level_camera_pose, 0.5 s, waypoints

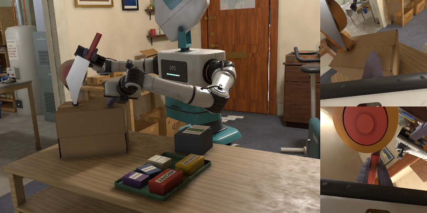R -283 117 1407, 19 -19 -96, 86 51 7, 22. L -215 306 1357, -46 45 76, 89 21 41, 0. Base. Camera 517, -1 24 97, 100 6 0
R429529602519481404586551507022 L446576589454545576589521541000 B500500500

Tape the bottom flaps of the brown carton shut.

R442531603519481404587548508000 L446580588454546576589522540000
